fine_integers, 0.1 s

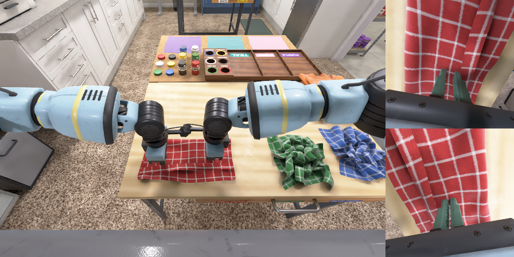R 456 -64 774, -1 0 -100, 100 1 -1, 5. L 445 104 774, -1 0 -100, -100 0 1, 16. Base. Head 0 53. Camera 198 0 1273, 61 0 -80, 0 -100 0
45636,-6400,77359,-22122,-22243,145,535,44504,10407,77361,22174,-22082,-98,1596,0,0,0,-3,9209

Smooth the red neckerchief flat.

45341,-6500,77159,-22106,-22215,194,2623,44308,10503,77161,22178,-22079,-173,2619,12,-16,-1,-3,9212
